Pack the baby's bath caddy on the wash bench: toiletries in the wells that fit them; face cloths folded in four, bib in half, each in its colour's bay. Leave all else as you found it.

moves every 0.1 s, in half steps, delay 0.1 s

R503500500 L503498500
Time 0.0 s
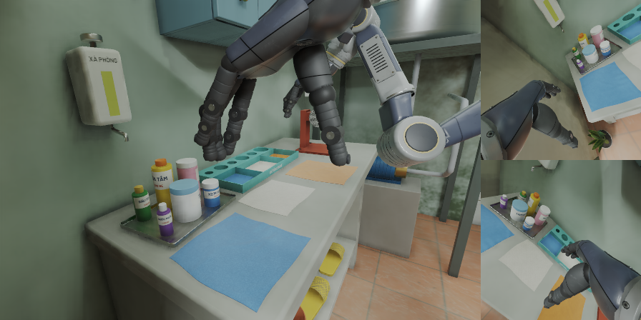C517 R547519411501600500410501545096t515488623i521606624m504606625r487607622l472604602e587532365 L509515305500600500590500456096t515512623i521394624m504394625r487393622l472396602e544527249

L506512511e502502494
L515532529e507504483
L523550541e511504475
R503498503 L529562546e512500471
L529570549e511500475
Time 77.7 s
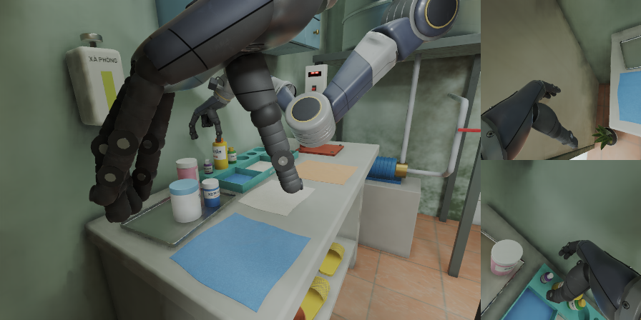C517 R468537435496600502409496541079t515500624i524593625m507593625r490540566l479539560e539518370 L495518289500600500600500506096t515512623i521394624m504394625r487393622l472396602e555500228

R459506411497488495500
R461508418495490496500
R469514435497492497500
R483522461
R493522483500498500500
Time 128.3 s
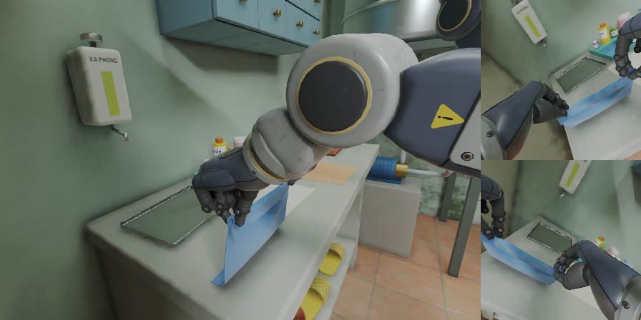C517 R523539356471596501422475557000t516540623i523554625m506554624r490543556l478542551e632527334 L498540323491595529574526438000t514458626i524448626m506445627r490457556l478458550e571519236

R483484517497500495500t500504499i499497499m500498499 L483480517497502495500
R475512523492500491500 L473508524492502488500
R473526524489500488500 L472526526491500486500
R473530524489498488500i500496499 L473532524489500488500
R472532523491498489500 L475532523491500489500
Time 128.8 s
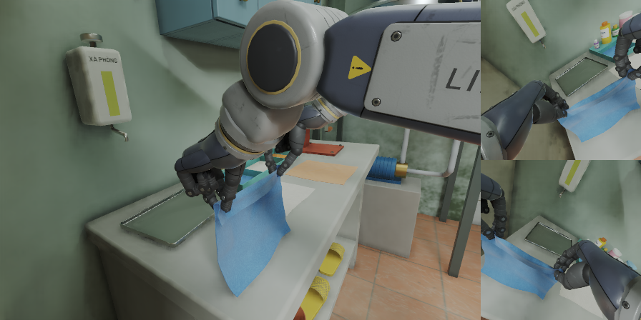C517 R517541361478598495420485558000t516540623i523554625m506553624r490543556l478542551e622524329 L492541328500597523576515436000t514458626i524448626m506446627r490457556l478458550e562513240

R472540526492500491500 L473536524494498492500t502485495
R471548527495502493500t500505499 L469544526494498495500t502486496
R468552530495500496500t500507498i499496498m500497499 L468546528495500496500t502485495
R467550532497500497500t500506498 L468546528497500497500
R468548530497500497500t500508497i499495498m500496499 L469546529497500497500t502483494i498509497m499509496
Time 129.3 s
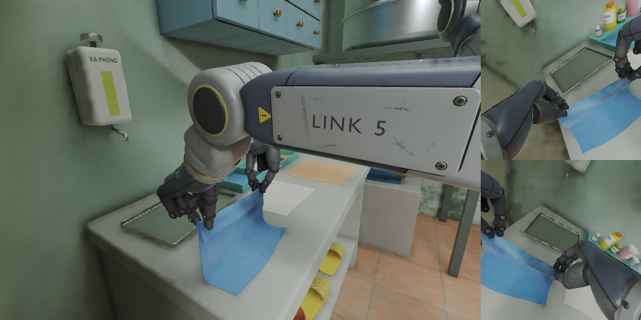C517 R507555369486599489419495558000t516541623i524554625m506553624r490543556l478542551e608524332 L482555336507598517577505436000t514458626i524448626m506445627r490457556l478458550e552510254

R469544529497500497500t500510496i498494498m500495498e458498511 L471544530497500497500t502481494
R473538524497500497500t501511496i498493498 L473538527497500497500t503479493i497510497m499511495
R481530515497500497500t501513495i498492497m500494497 L479530518t503477492i496511496m500511494
R492516509t501512495 L489516509t503475490i496512495m500512493
Rt500506498i499495498m500497499 Lt503477492i497510496m499511494
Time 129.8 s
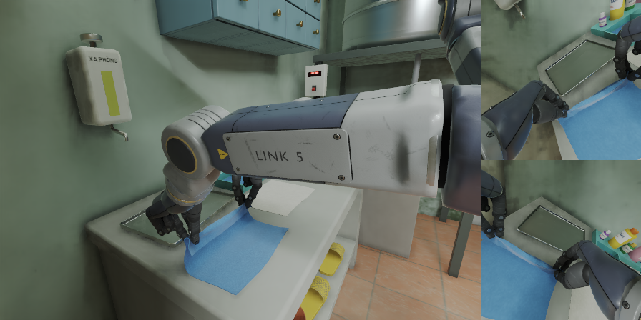C517 R501565374490599487419499558000t516540623i524553625m506552624r490543556l478542551e600524335 L475564341510598515577502436000t514458626i524449626m507446627r490457556l478458550e548509265

Rm500498499 Lt502484495i498507497m498508496r499499499
Ri499496499 Lt501486496i498507498
Rt500506498
L502498501498500499500
R500500500
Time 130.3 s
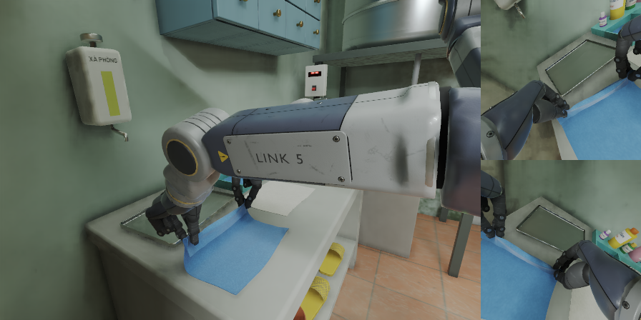C517 R501565374489599487419499558000t516540624i524553626m507553624r490543556l478542551e600524335 L475564341510598515577502436000t514458626i525449626m506445627r489456555l478458550e548510265

R501500498 Ll501500501
hold
hold
hold
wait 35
R515500492 L519502487e507504480
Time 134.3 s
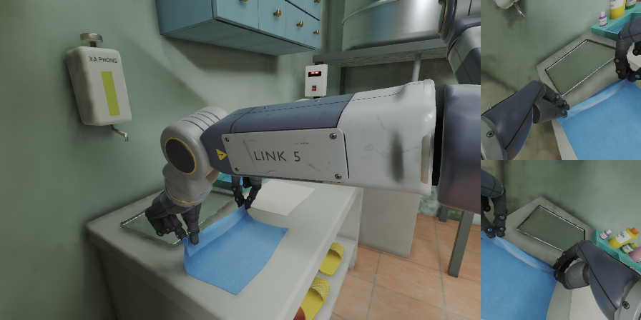C517 R501565374489599487419499558000t516540624i524553626m507553624r490543556l478542551e600524335 L475564341510598514577501436000t514458626i525449626m506445627r489456556l478458551e548509265

R531504482 L537506476e519514461
R541504477 L545508470e527520457
R544504477 L545508473e529522461
R541506475 L545508473e529522464
R538508475 L544510474e530520465
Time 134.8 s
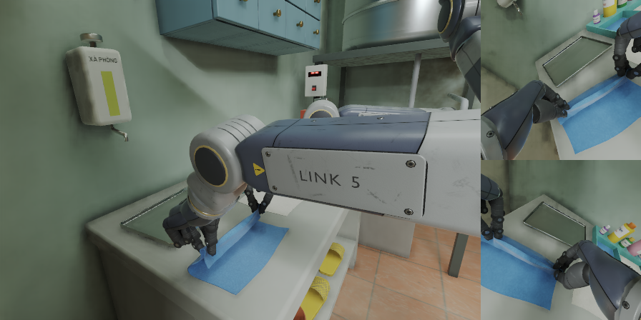C517 R510566368489599487419499558000t516540624i524553626m507553624r490543556l478542551e609527334 L485566335510598515577502436000t514458626i525449626m506445627r489456556l478458551e554513256

R534510477498500499500 L535512478498500499500t502485495m500508496
R528514480 L529516483
R519518487498500499500 L519522487
R511522494 L509522492498500499500
R503524500 L503522500t502485496
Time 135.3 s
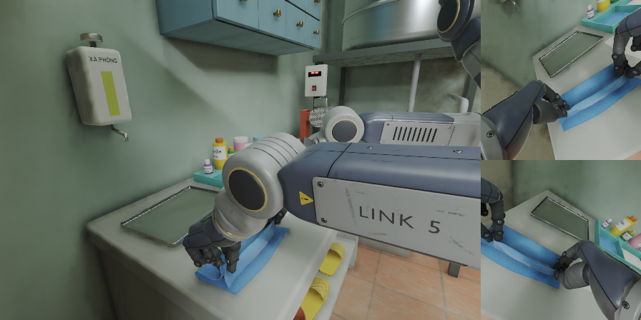C517 R517571363490598486419500558000t516540624i524553626m507553624r490543556l478542551e620529335 L493572329511598514577501436000t514458626i525449626m506445627r489456556l478458551e561519249

R496522505 L499520504500500500500
R495518506502500501500 L496516505502500501500
R497514503 L496512502
Rt500507498i499495498m499497499 L498514499t502483494i497507497m500508496
R502508501t500509497m499496499 Lt502481494i497508497m500509496
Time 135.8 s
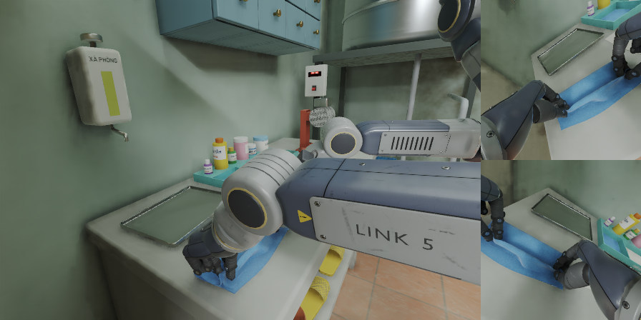C517 R516575363489598487419498558000t516540624i524553626m506553624r490543556l478542551e620530336 L492574330510598515577502436000t514458626i525449626m506446626r489456556l478458551e561520251

Rt500511496i498494497m499495498 L500512500t502480493i496509497m499510496
Rt501513495i498493497 Lt503478492i496510496m499511495
Rt501515495i498492497m500494497 Lt503476491i496511496
Rt501515494 Lm499511495
R502508504t500506497i499499499m500501499r500499502l500499501 L500512500t502487495i499504498m499504497r500502502l500501501
R499510504t499490500i500512500m500514501r500499504l500499503 L497514500t501508499i500488500m500489499r500501503l501501503
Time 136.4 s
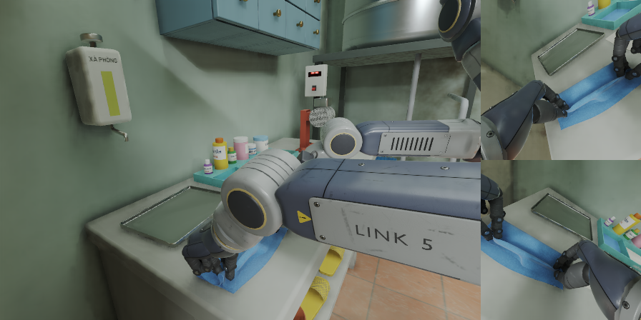C517 R516575363489598487419499558000t516540624i524553625m506552624r490543556l478542551e619530336 L492574330510598515577502436000t514458626i524449626m506446626r489457556l478458551e561520251

R498510506t499479501i500517500m500522501r500497507l501498506 L496512499t501522499i500479501m500480500r500502508l501503506
R499508507t499477502i500521500m500523503r500498507 L496510499500500500500t501525499i500478500m500479501r500501505l501502507
Rt499480501i500518500m500522503r500499505 Lt500526499i500485499m500482501
R503506503t499482501i500510500m500518503l500500502 Lt499522499m500485501r500500502
R504496501t498484501i500501500m500516503r500500502l500500502 L504498498t499518499m500489501l500500501
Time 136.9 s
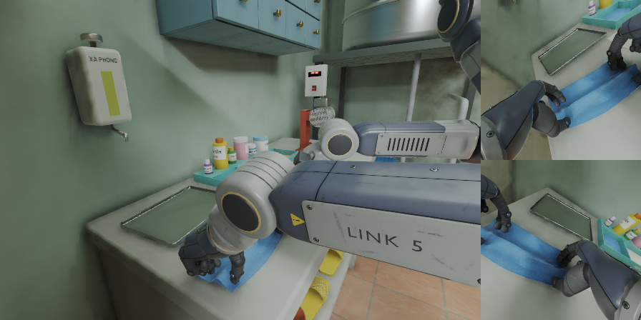C517 R515575364488598487419498559035t516524623i524577625m506571623r490540565l479539557e619530337 L490575330509598515577503436037t516478623i524426626m506426624r490459563l479461559e561519251

R504486501t498487500i500497500m500513503 L503486500m500492501r500500502
R500476500t499499500 L502474501t499502500i499503499m500497500r500501502
R500470500t500506500m500497500 L502468501t501478499i499511498m500511498r500501500l501499499
R503478500t501507500m500491499 L503478500t500498502i500499500m500503500r500501501l501500500
Rt501505500m500491499 Lt500498502i500496501m500504501
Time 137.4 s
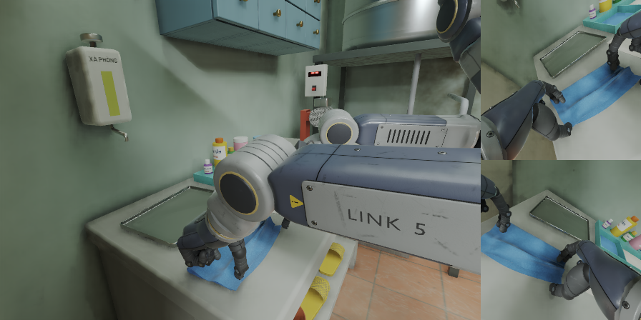C517 R515570364489599487419499559048t515516624i524576625m506581626r490540566l479539559e618529335 L490570330510598515577502436037t516480623i523431625m506424624r490460565l479461559e560518250

Lt500495500i500503500m500503500
Rt500501500 Lt501476495i499510498m500511497r500499498l500499498
Rm500499500 Lt500499500i500498500m500501500r500499500l500499500
Lm500497501r500500501l500500501
hold
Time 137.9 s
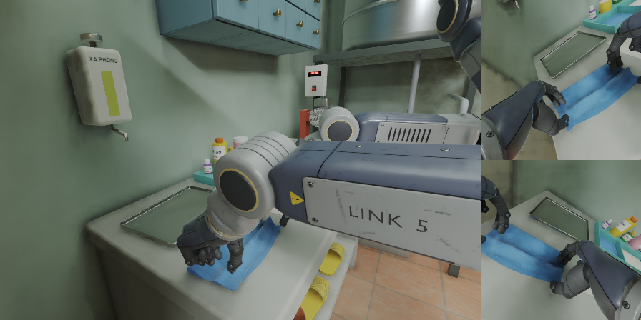C517 R515570364489599487419499558043t515518624i524576625m506576625r490540566l479539559e618529335 L490570330510598515577502436035t515477624i523428625m506427625r490459566l479461559e560518250

hold
R496500505503502497500t500508500i500492500m500492500 L499484483i500499500e498490487
R488502508507504492500t500511500i500488500m500488500 L495470463e501484474
R482502508508504491500t500511500i500489500m500489500 L491460450
R481502507511504491500t500504499i500498499m500498499r500500499 L488456441
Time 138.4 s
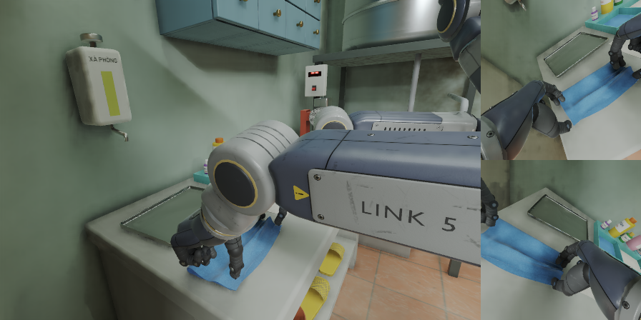C517 R513570365493599490420500560025t515526624i524567625m506566625r490540566l479539559e615528334 L489566324510598515577502436041t515482625i524425625m506425625r490460566l479461560e561516247

R485504508509504492500t501518495i499492498m500492497r500501498l500500499 L485452439
R490506505507502492500t500501500i500499500m500499500r500501500l500500501 L485448439
R496508502505500494500t501511497i499493499m500493498r500500499l500500499 L485452439
R500508500505500497500t499494502i500502501m500502501r500500501l500500501 L486456440e500476473
R500512500504500498500t500505498i500497499m500497499r500500499l501500499 L490466454e497478479
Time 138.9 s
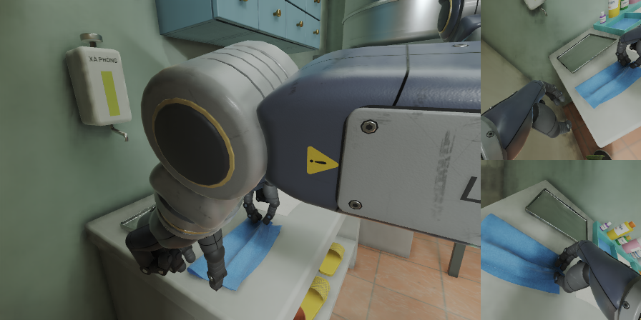C517 R510572366500600498421501562006t516538622i523559624m506559623r490540565l478539559e608525333 L484551305510598515577502436041t515482625i524425625m506425625r490460566l479461560e563511237

R502518501t499493502i501503501m500503502r500500501l501500501 L494478471
R502516504 L498488487
R502514501500500500500
R502508501m500502501
Rt500498501
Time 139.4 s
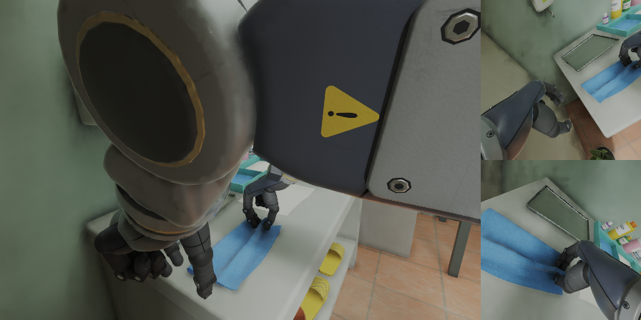C517 R509575367500600499421501562012t515533623i524561625m506560624r490540566l479539560e608526334 L484548301510598515577502436041t515482625i524425625m506425625r490460566l479461560e563509235

Rt500497501i500503501m500503501
L500500503
Rm500504502
Rt501496501
R504508501t501486501i500514501m501514501
R506510500t501479501i500521501m501521501
R507510498t501478501i500521500m501521501
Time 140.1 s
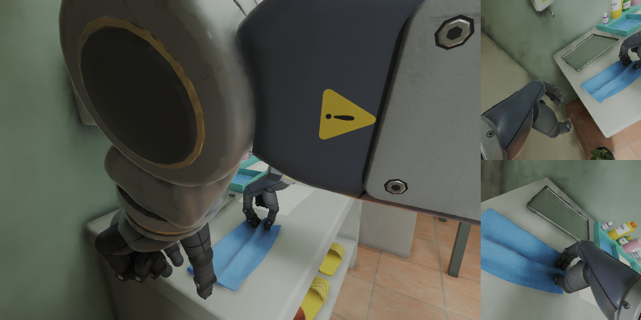C517 R509575366500600499421501561023t515528624i523566625m506567624r490540566l479539560e608526334 L483548301510598515577502436041t515482625i524425625m506425625r490460566l479461560e562509235

R508510499t501482500i500517500m500516501
R508510499
Rt500499500
R506504500t500516499i500493500m500496500r500500499l500500499
R506492500t502532494i500484499m499487498r500500497l500500497e497492492
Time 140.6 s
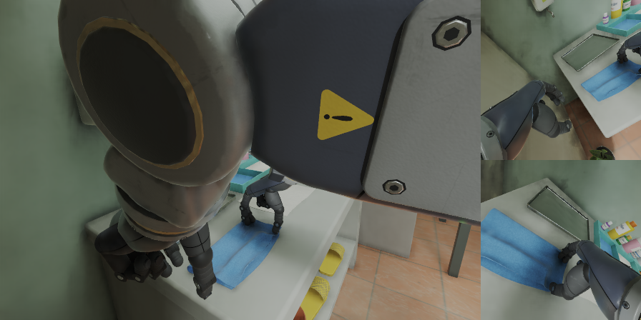C517 R510575366500600499421500562054t516514624i523585625m507582625r490540566l479539560e609526334 L483549301510598515577502436041t515482625i524425625m506425625r490460566l479461560e562509235

R503480503t504543485i499476497m499478495
R502466501t504534485i499480496m499481495r500500497l500500497
R502468501t501513495i499489498m500490498r500500497
R502484501t496462512i501512503m501513505r500500502l500500502
Rt497462511i501512502r500500502l500500502
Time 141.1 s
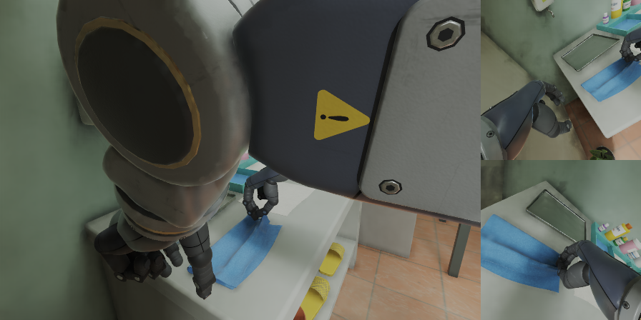C517 R510569365501600499421501562000t518556613i522563623m506559620r490540562l479540556e608524332 L483548301510598515577502436041t515482625i524425625m506425625r490460566l479461560e563509235

hold
Rr500500502l500500502
hold
hold
R506476502500498500500
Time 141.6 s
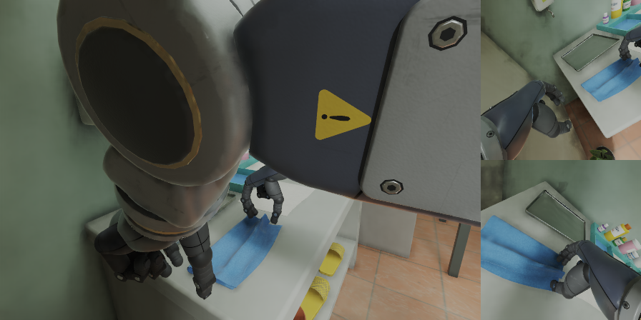C517 R510569366501600499421501562041t515519624i523575625m507575625r490540565l479539559e608524331 L483549301510598515577502436041t515482625i524425625m506425625r490460566l479461560e563509235

R510454506502494501500
R528450514502486504500
R548454521500476506500e539516507
R561466527500470506500e551528521
R564478530502468507500e558538537
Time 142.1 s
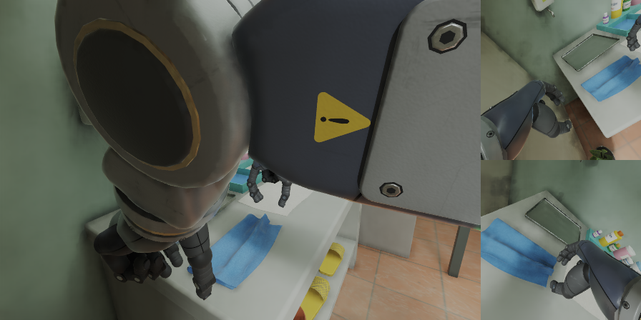C517 R516559368498600500415499553042t515518624i523575625m507575625r490540566l479539559e613525332 L483549301510598515577502436041t515482625i524425625m506425625r490460566l479461560e563509235

R561480527503468505500 L502498501
R560478526503468505500
R560480526502468507500e548524545
R558480527502468507500e539506516
R556482528500470506500e522490490
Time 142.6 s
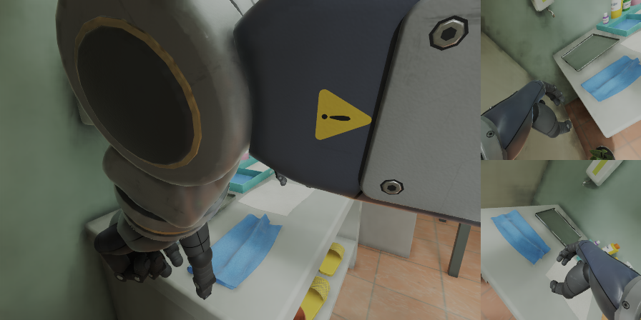C517 R532553376491600501403491524042t515518624i523575625m507575625r490540566l479539559e629535344 L483548301510598515577502436041t515482625i524425625m506425625r490460566l479461560e562509235

R550486525502474504500e507486480
R531492516503484503500e501492487
R510498506500494500500e497500497
hold
R502500501
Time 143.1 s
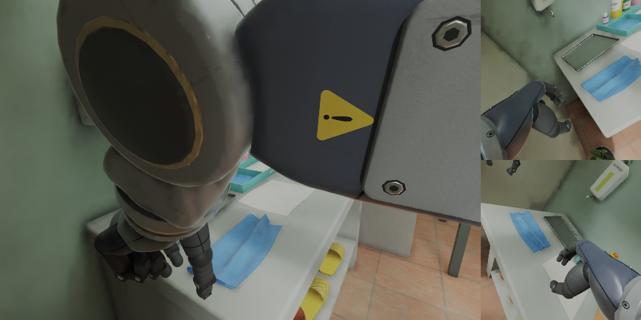C517 R542549381487599500401487505042t515518624i523575625m507575625r490540566l479539559e632532341 L483548301510598515577502436041t515482625i524425625m506425625r490460566l479461560e562509235

B500500499
B501497492
B503491478
B505484463
B506479450
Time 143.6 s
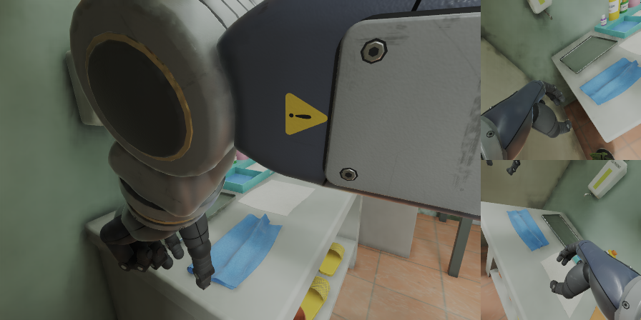C517 R544549384487599501401487508042t515518624i523575625m507575625r490540566l479539559e632532343 L482548307510598515575502434041t515482625i524425625m506425625r490460566l479461560e559509239

B507475441
B507473434
B507472432
B507472433
B507474438
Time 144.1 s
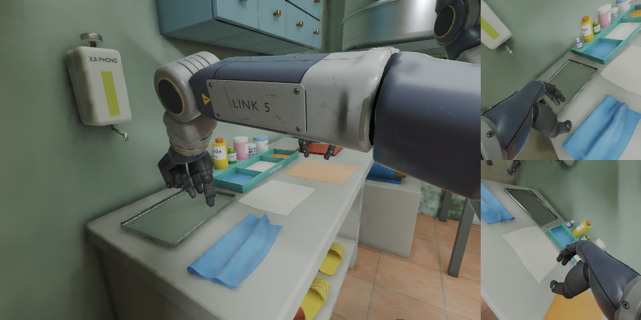C517 R558549420488599504406487530042t515518624i523575625m507575625r490540566l479539559e635532358 L480549358514598512558502418041t515482625i524425625m506425625r490460566l479461560e540509274

B506478446
B505483458
B503489472
B502495487
hold
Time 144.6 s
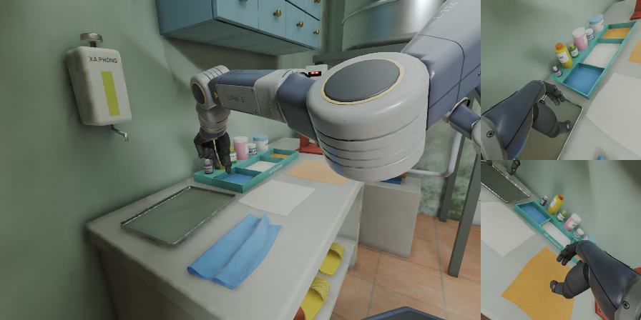C517 R576550444488599505413487547042t515518624i523575625m507575625r490540566l479539559e639532369 L488549398515598509541502409041t515482625i524425625m506425625r490460566l479461560e530509304

hold
hold
hold
hold
L504506477500512503500
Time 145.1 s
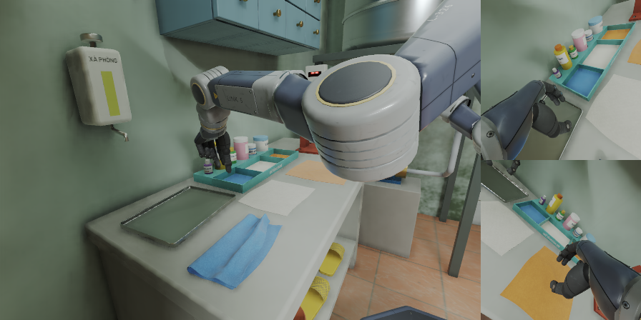C517 R576549444489599506413487548042t515518624i523575625m507575625r490540566l479539559e639532369 L488549399515598509541502409041t515482625i524425625m506425625r490460566l479461560e530509305

L502516449500524506500
L504520426500534506500
L507524413499542507500
L507526407499544507500
L504526405499544507500e515498465
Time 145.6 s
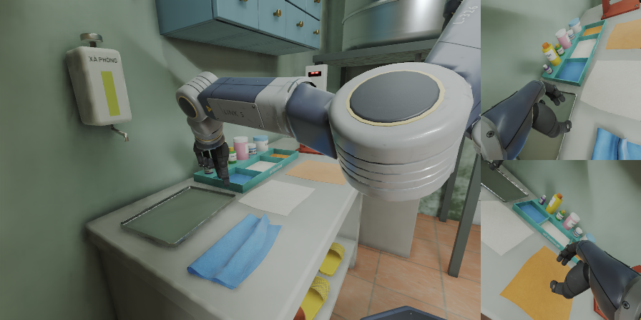C517 R576549444489599506413487548042t515518624i523575625m507575625r490540566l479539559e639532369 L488553383512599505517503402041t515482625i524425625m506425625r490460566l479461560e535512297

L505526406498546509500
L505528409499546510500
L504530410501546508500
L501530413498546509500
L499526419498542509500
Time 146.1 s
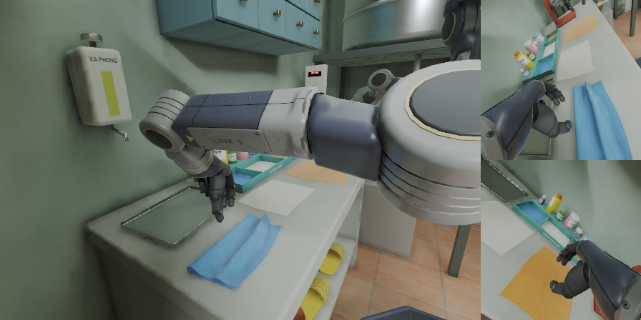C517 R576549444489599506413487548042t515518624i523575625m507575625r490540566l479539559e639532369 L489562357505600502474503404041t515482625i524425625m506425625r490460566l479461560e539512289

L501522426498536506500e494484489
L503516445499528504500e495486490
L503510463499520504500
L502504483
hold
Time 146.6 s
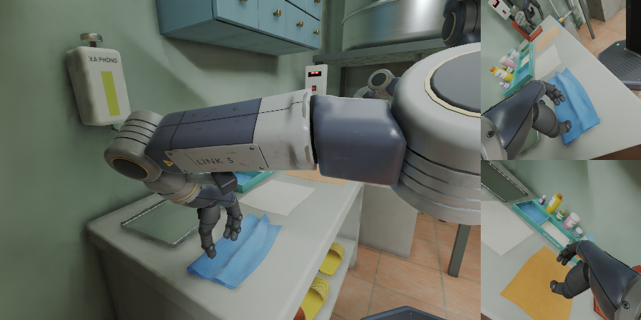C517 R576549444489599506413487548042t515518624i523575625m507575625r490540566l479539559e639532369 L489568339499600500445500417041t515482625i524425625m506425625r490460566l479461560e539510286

hold
hold
L502516501500502500500
L502532501500506500500
L502530501
L502520501
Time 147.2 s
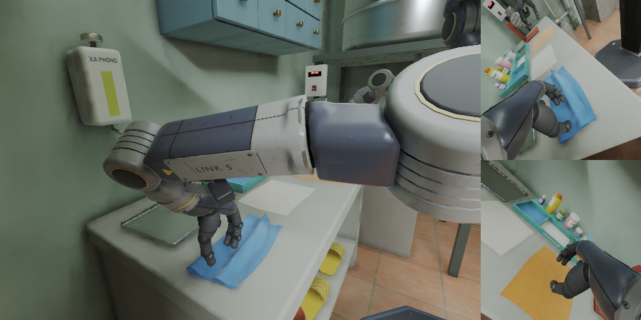C517 R576549444489599506413487548042t515518624i523575625m507575625r490540566l479539559e639532369 L489572339500600500443500418041t515482625i524425625m506425625r490460566l479461560e538511289

L502512501
L503508500
hold
hold
hold
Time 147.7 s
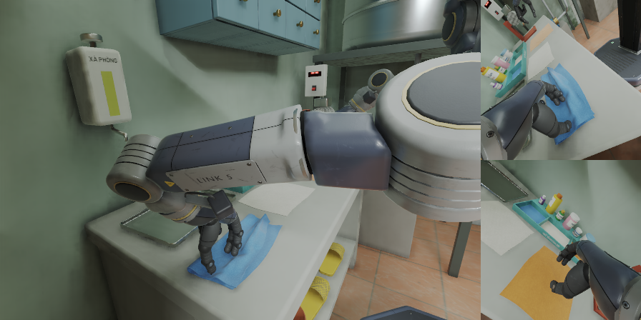C517 R576549444489599506413487548042t515518624i523575625m507575625r490540566l479539559e639532369 L488575339500600500443500418041t515482624i523425625m506425625r490460566l479461560e538511289

L503504500t500495500i500505500m500504500
L503506500497500500500
Lt500495500i500505500m500504500
Lt500495500i500505500m500504501
Lt500495500i500505500m500504501
Lt500495500i500505500m500505500
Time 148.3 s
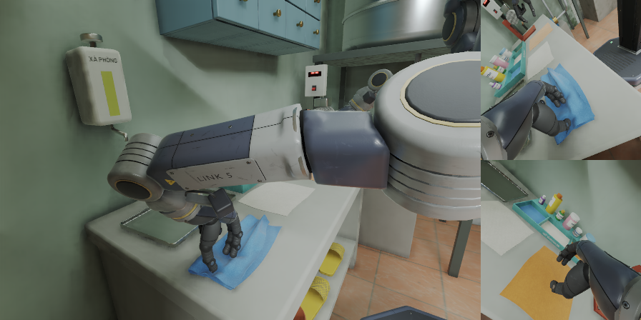C517 R576549444489599506413487548042t515518624i523575625m507575625r490540566l479539559e639532369 L489575339500600499442499418029t515476625i524432625m506432625r490460566l479461560e538511289

Lt500495500i500505500m500505500
Lt500494500i500505500m500505500
Lt500494500i500505500m500505500
Lt500494500i500505500m500505500
Lt500494500i500505500m500505500
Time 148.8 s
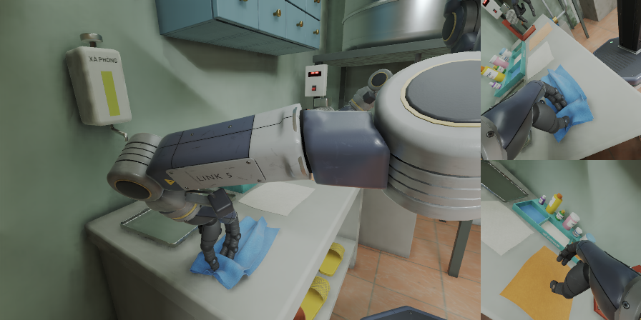C517 R576549444489599506413487548042t515518624i523575625m507575625r490540566l479539559e639532369 L488575339499600499442498418017t515471625i524438625m506439625r490460566l479461560e538511289

Lt501493499i500505500m500505500
Lt501493499i500505500m500505500
Lt501494500i500505500m500505500
Lt500495500i500505500m500505500
Lt500495500i500505500m500505500
